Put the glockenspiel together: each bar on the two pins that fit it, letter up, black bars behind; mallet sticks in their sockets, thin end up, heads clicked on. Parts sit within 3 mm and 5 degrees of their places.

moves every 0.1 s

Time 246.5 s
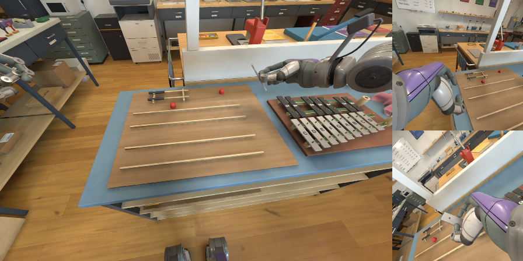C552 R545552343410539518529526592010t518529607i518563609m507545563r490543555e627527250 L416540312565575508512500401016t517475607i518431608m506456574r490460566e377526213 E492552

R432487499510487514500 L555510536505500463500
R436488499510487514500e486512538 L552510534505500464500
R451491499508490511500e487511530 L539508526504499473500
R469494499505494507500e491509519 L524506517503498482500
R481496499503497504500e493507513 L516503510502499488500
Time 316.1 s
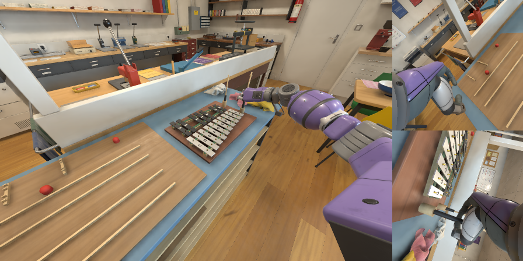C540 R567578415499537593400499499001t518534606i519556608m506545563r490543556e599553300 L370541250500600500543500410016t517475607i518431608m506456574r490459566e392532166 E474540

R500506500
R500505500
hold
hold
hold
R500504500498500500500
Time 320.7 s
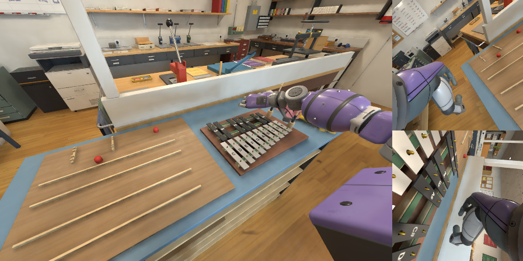C540 R567582400499551586400500499016t517525606i517569608m506544574r490540566e609544292 L370540250500600500543500410016t517475607i518431608m506456574r490459566e393532164 E474540

B501496516
hold
hold
hold
hold
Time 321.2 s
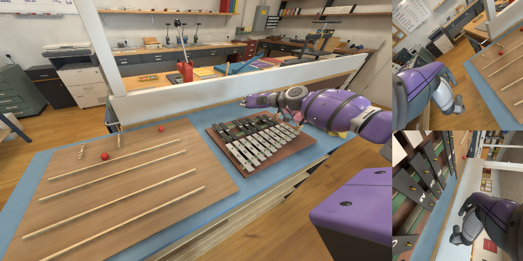C540 R567582400499551586400500499016t517525606i517569608m506544574r490540566e610544291 L370541250500600500543500410016t517475607i518431608m506456574r490459566e392532166 E474540

hold
Rt500498503i499503505m500500503
Rt500490513i500514514m499504520
Rt500477517i502527516m498525542
Rt499470513i505529510m499549544
Rt499475504i505520502m501556527
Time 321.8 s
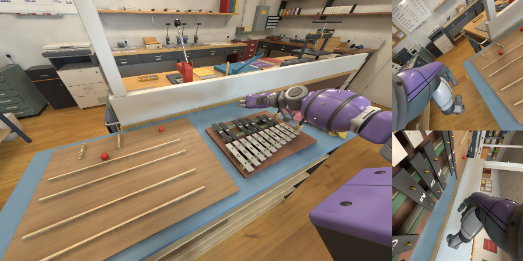C540 R567582400499551586400500499065t517502624i519597625m504567617r490540566e610544291 L370540250500600500543500410016t517475607i518431608m506456574r490459566e392532166 E474540

Rt498486499i505508499m502533508
Ri503503499m501517500
hold
hold
Ri500502499m500502500
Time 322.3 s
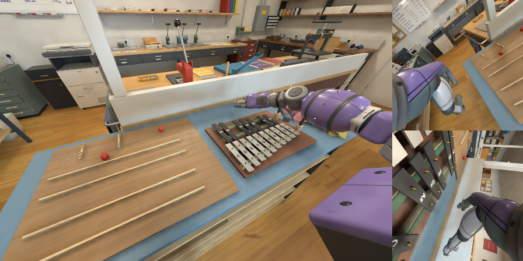C540 R567582400499551586400500499096t515488623i524604625m506605625r490540566e610544291 L370540250500600500543500410016t517475607i518431608m506456574r490459566e392532166 E474540

R499499500t500502500i500498500m500497500
R491494498499502501500t500508501i500492500m500491500
R483490496498505503500t500512501i500491500m500488500
R479492495497508504500t500515501i500493499m500488500
R479498495496510505500t500513500i500491499m500488500
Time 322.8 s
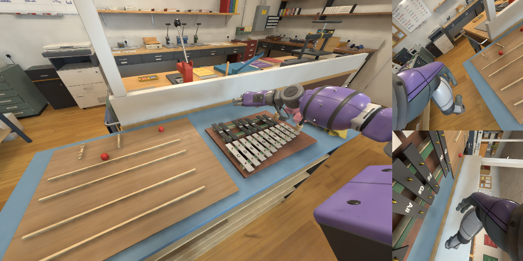C540 R562579399503553585400497505077t515501624i523592626m506594625r490540566e610541291 L370540250500600500543500410016t517475607i518431608m506456574r490459566e392532166 E474540

R479500496496510506500t500512500i500490500m500488500
R479500495495510507500t500513500i500489500m500488500
R478500495495511507500t500511500i500488500m500488500e496497506
R476501495495511507500t500503500i500499500m500499500e495501506
R473501494495512507500t501512498i500494499m500495499r500500498e492507509
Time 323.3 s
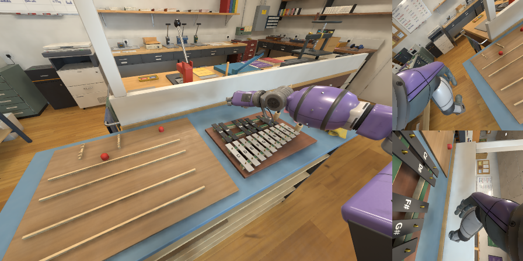C540 R551579397512560579404487524044t515518624i523577626m506577625r490540566e609540293 L370541250500600500543500410016t517475607i518431608m506456574r490459566e392532166 E474540

R472502494495513507500t500501500i500496500m500497500r500500501
R473501495496514507500t500505499m500495499r500500501
R468502494495515508500t499497501i500500501m500501501
R455503492492521512500i501500500m500500501
R442503489490526515500
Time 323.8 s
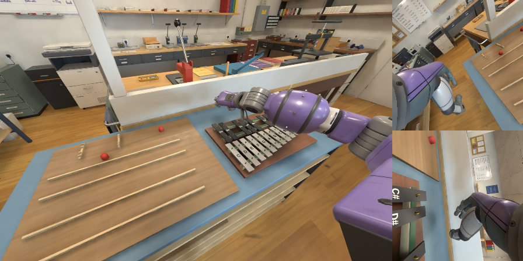C540 R535581393522570568416478550039t515520624i523574626m506575625r490540566e601550299 L370540250500600500543500410016t517475607i518431608m506456574r490459566e392532166 E474540

R434503487488530517500
R434503487488530517500
R434505487488531517500e421526526
R435505487488530516500e419516520
R436504487488530516500e417509514
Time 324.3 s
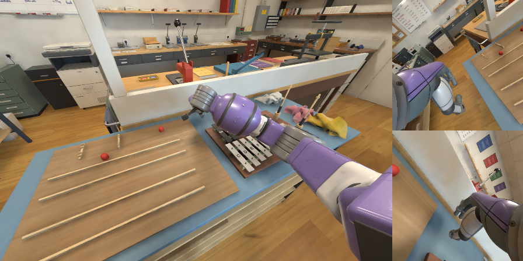C540 R503584385525589537462474589039t515520625i524574625m506574626r490540566e565566313 L370541250500600500543500410016t517475607i518431608m506456574r490459566e392532166 E474540

R436505486488529516500e416503507
R435505486488530516500e416496500
R439505487489529516500e422488495
R444506488489528516500
R451507489490525514500
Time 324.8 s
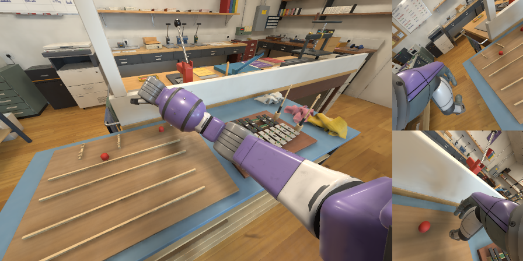C540 R471587378509599508517491598039t515520625i524574625m506574626r490540566e525563313 L370541250500600500543500410016t517475607i518431608m506456574r490459566e392532166 E474540

R462510491493518510500
R475511494497509505500
R489507497499503502500
hold
hold
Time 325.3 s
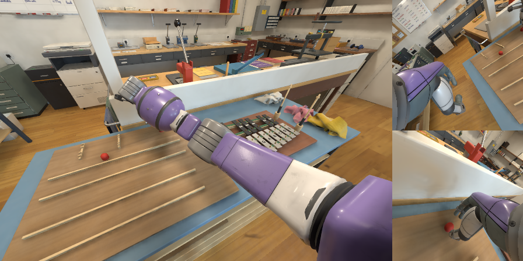C540 R459590375500600500535500594039t515520625i524574625m506574626r490540566e511558309 L370541250500600500543500410016t517475607i518431608m506456574r490459566e392532166 E474540

hold
R499508501
R499516501500500501500
R499519500
R500516500
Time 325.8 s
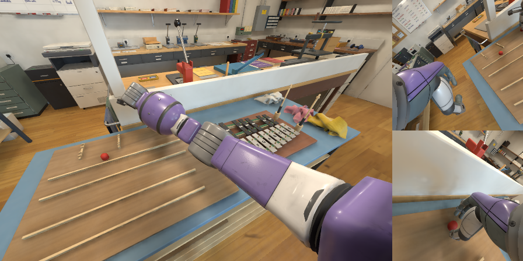C540 R459596375499600500535500594039t515520625i524574625m506574626r490540566e512560308 L370541250500600500543500410016t517475607i518431608m506456574r490459566e392532166 E474540

R500515499
R500513499
R500508500
hold
R500500500
hold
Rt500504500i499497500m500496500
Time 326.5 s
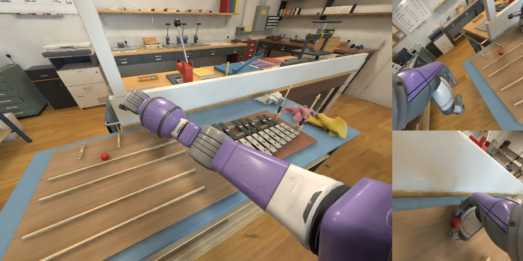C540 R459600375499600500535500594039t515520625i524574625m506574626r490540566e512562307 L370541250500600500543500410016t517475607i518431608m506456574r490459566e392532166 E474540

Rt500506500i499495500m500494500
Rt500506500i500495500m500494500
Rt500505500i500495500m500494500
Rt500505500i500495500m500494500
Rt500505500i500495500m500494500
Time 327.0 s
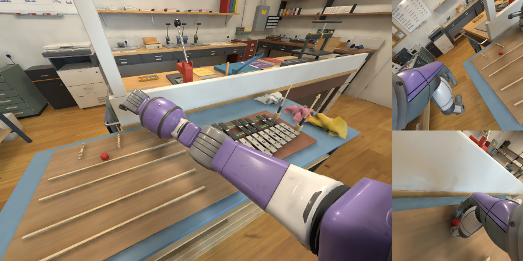C540 R459600375499600500535500594021t515528625i524565626m506564626r490540566e512562307 L370541250500600500543500410016t517475607i518431608m506456574r490459566e392532166 E474540

Rt500505500i500495500m500494500
Rt500500499i500495500m500499499
Rt500500499i500494500
Rt501513496i499496498m500493497r500500499
R500500500t502525493i498492497m500488496r500500497
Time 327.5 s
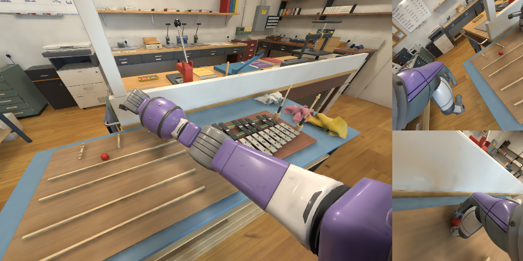C540 R459600375499600500535500594017t515529624i524561625m506562625r490540566e512562307 L370541250500600500543500410016t517475607i518431608m506456574r490459566e392532166 E474540

hold
R500499500i499491497m499488495r500500497
R500498500t502521493r500500497
hold
R500494500r500500497
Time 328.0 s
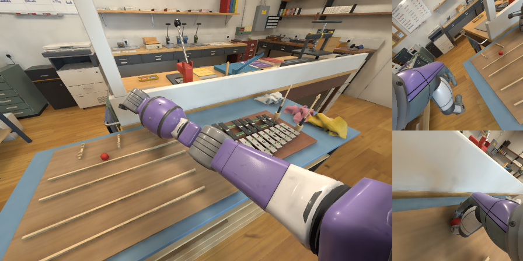C540 R459600375499600500535500594016t515531624i524561625m505562626r490540561e512562307 L370541250500600500543500410016t517475607i518431608m506456574r490459566e392532166 E474540

R500490500
R500484500r500501497
R500482500
R500486500
Rm500487494r500501498
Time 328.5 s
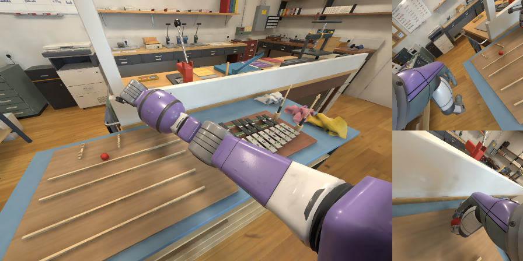C540 R459593375499600500535500594016t515531624i524561625m505562626r490541558e512559308 L370541250500600500543500410016t517475607i518431608m506456574r490459566e392532166 E474540

hold
hold
R508490502
R518480503
R536476507e531504513
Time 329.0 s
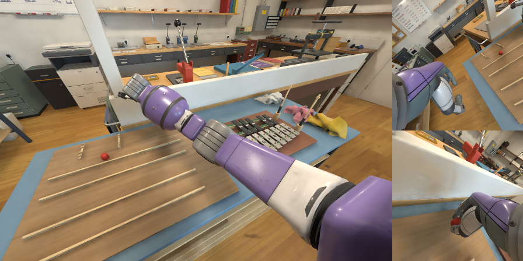C540 R464587375499600500535500594016t516531624i524561625m506562626r490542556e514559310 L370541250500600500543500410016t517475607i518431608m506456574r490459566e392532166 E474540

R551479508500500499500t501522492i498490496r500501500e543508515
R560482510t502524491i498489496m500485493e549509513
R564482511t502527489i498488495m500484492e550507511
R564483511t502528489m499483492e548504508
R565483510e548501505
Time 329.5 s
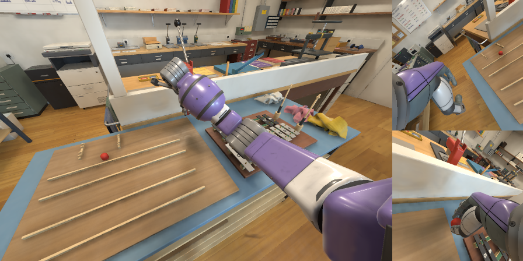C540 R494578380500600500535500594015t515531624i524560625m506562626r490543556e538563316 L370540250500600500543500410016t517475607i518431608m506456574r490459566e392532166 E474540

R563484510e545498503
R565483511t502525491i498490497m500485493e545496501
R563484510t502522493i498492498m500487494e542495500
R565482511t502521493e542492498
R565483510500501499500t502523492i498491497m499486494e541490497
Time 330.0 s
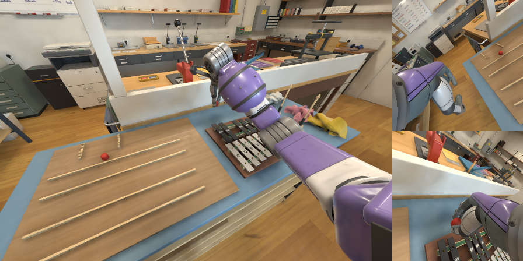C540 R527570386500600500535500594016t515531625i524561625m506562626r490543556e561561316 L370541250500600500543500410016t517475607i518431608m506456574r490459566e392532166 E474540

R564482510t502522492m500487494
R564483510499500499500t502525491i498490496m500485493
R564482511t502527489i498488495m500484492
R563483511t502529489m499483492
R565483511
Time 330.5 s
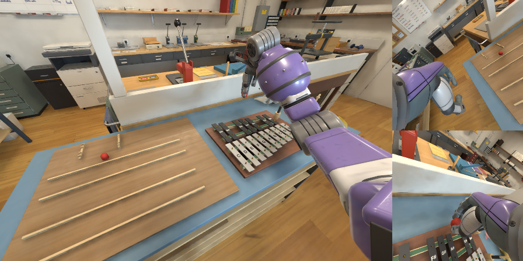C540 R560561391501600499535501594015t515531625i524560625m507562626r490543556e578554313 L370540250500600500543500410016t517475607i518431608m506456574r490459566e392532166 E474540

R563483510t502526490i498490496m499485492
R565482510501501499500t502524491i498491497m499485493
R564483510t502526490i498490497
R564483510t503529488i497489496m498483492
R562483510
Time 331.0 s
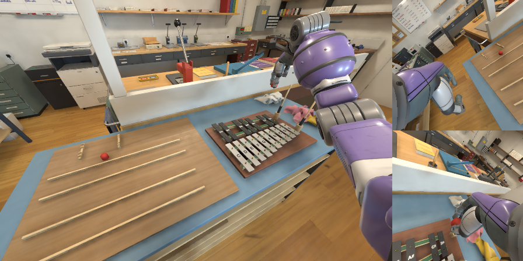C540 R592552396501600499535500594015t515531624i523561625m505562625r490543556e588545310 L370540250500600500543500410016t517475607i518431608m506456574r490459566e392532166 E474540

R558485510t503528489
R549491508
R536497506
R520500504
hold
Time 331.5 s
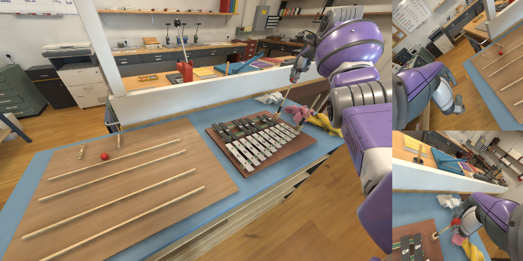C540 R612549399501600500535500594015t516531624i523561625m505561625r490543556e588534311 L370540250500600500543500410016t517475607i518431608m506456574r490459566e392532166 E474540

hold
R499500500500500499500t500521493i499491497m501487494
Rt500520494
R499502500500500499500
R497504501t500521493i499492498
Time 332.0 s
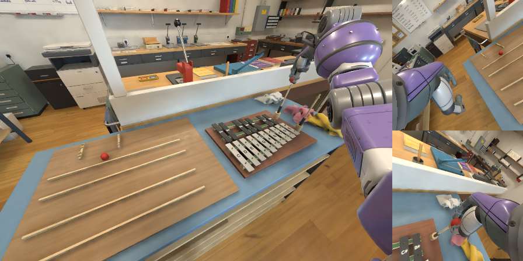C540 R611549399502600500535499594016t515530625i523560625m507561625r490543556e588534311 L370540250500600500543500410016t517475607i518431608m506456574r490459566e392532166 E474540

R497505501
R499505501
R500504500
R500503500
R500504500
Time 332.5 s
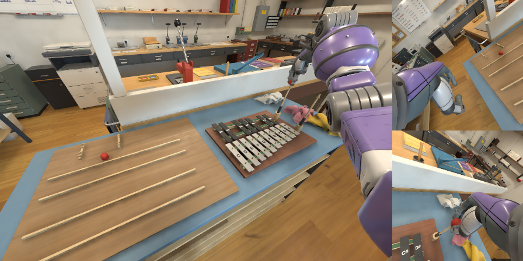C540 R611551399503600500535499594016t515530625i524560625m507562625r490543556e589536311 L370540250500600500543500410016t517475607i518431608m506456574r490459566e392532166 E474540

R500504500
R500503500
hold
Rt502524491i498492497m498485493
Rt503527490i498491496m498484492
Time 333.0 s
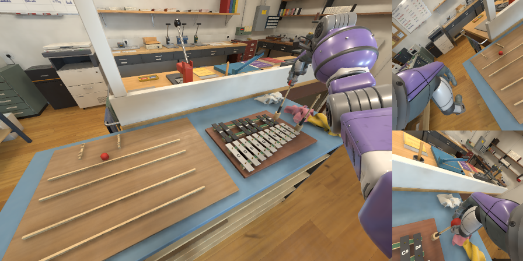C540 R611552399503600500535499593015t515530625i523560625m506561625r490543556e589537311 L370540250500600500543500410016t517475607i518431608m506456574r490459566e392532166 E474540

Rt503529488i498489496m499483491
R500504501
R500507501t502526490i499490496m500484492
R500509501t502528489i498489496m499483492
R500509500
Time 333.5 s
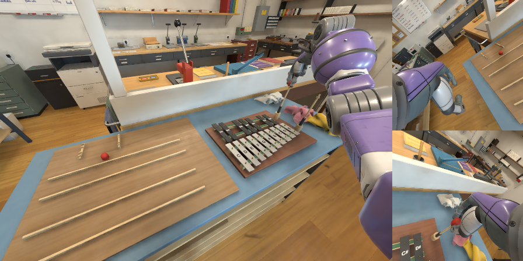C540 R611553400503600500535499594015t515531624i524560625m507561625r490543556e589537311 L370540250500600500543500410016t517475607i518431608m506456574r490459566e392532166 E474540

R501510500
R501510501
R501509501
R500507500
R501504500
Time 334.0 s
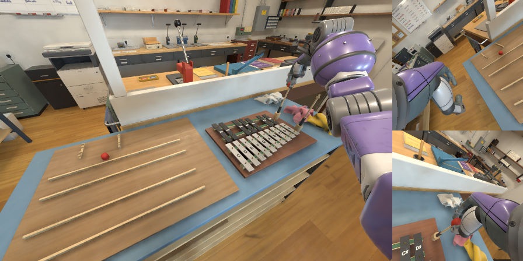C540 R611554400503600501535498594015t515531624i524560625m507561625r490543556e590539311 L370541250500600500543500410016t517475607i518431608m506456574r490459566e392532166 E474540

R501500501
R501497501
R500494500
R500494500t501522493i499494498m499486494
Rt501521493
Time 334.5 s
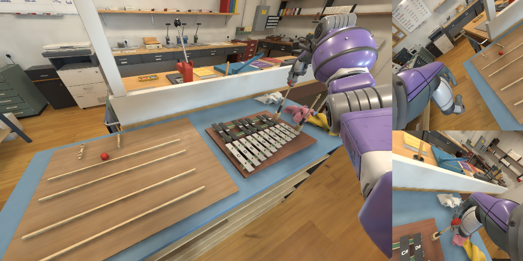C540 R611553399503600500535499594015t515530625i524560625m507561625r490543556e589537311 L370540250500600500543500410016t517475607i518431608m506456574r490459566e392532166 E474540

R500499500
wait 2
R500502500
R500505500
hold
R500502500
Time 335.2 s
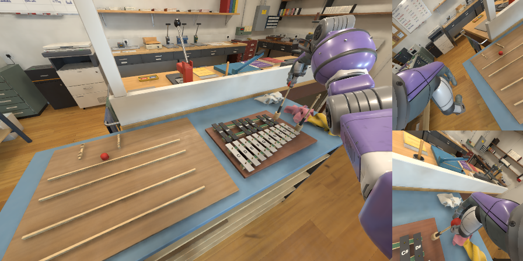C540 R611554399503600500535499594016t515530625i524560625m507561625r490543556e589538311 L370540250500600500543500410016t517475607i518431608m506456574r490459566e392532166 E474540

hold
hold
Rt501511497i499497499m499493497
Rt499500500i500499500m500499500
Rt500499500i500501500m500501500
Rt500499500i500502500m500502500
